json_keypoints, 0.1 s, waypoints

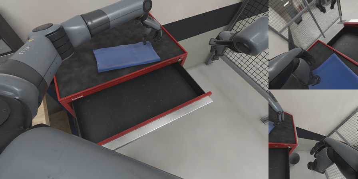R 635 -140 1093, 14 1 -99, 99 6 14, 25, tips 17 26 124, 25 68 125, 6 67 125, -14 68 121. L 712 149 1018, -4 5 -100, -59 81 6, 44, tips 17 -16 124, 26 -77 125, 6 -77 125, -15 -77 121. Camera 115 24 1502, 50 18 -84, 34 -94 0
{"right": {"points": [618.2, -141.6, 1211.6, 613.0, -141.5, 1089.6, 657.1, -139.0, 1095.9], "thumb": [16.8, 26.3, 123.9], "index": [25.4, 67.5, 124.9], "middle": [5.6, 67.2, 124.9], "ring": [-14.4, 67.7, 121.3]}, "left": {"points": [716.2, 143.7, 1137.5, 692.9, 175.2, 1019.6, 730.6, 123.5, 1015.8], "thumb": [17.0, -16.5, 123.6], "index": [26.3, -77.0, 124.6], "middle": [5.6, -77.1, 124.7], "ring": [-15.3, -77.5, 121.0]}}

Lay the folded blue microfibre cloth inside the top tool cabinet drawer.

{"right": {"points": [618.9, -141.6, 1211.1, 613.4, -141.6, 1089.1, 658.0, -139.0, 1095.5], "thumb": [16.7, 26.1, 123.9], "index": [25.1, 67.7, 125.1], "ring": [-14.5, 67.2, 121.6]}, "left": {"points": [719.1, 141.6, 1110.0, 695.8, 173.1, 992.2, 733.5, 121.5, 988.3], "thumb": [17.1, -16.4, 123.6], "index": [26.4, -76.8, 124.6], "middle": [5.6, -77.7, 124.8], "ring": [-15.7, -77.6, 120.5]}}
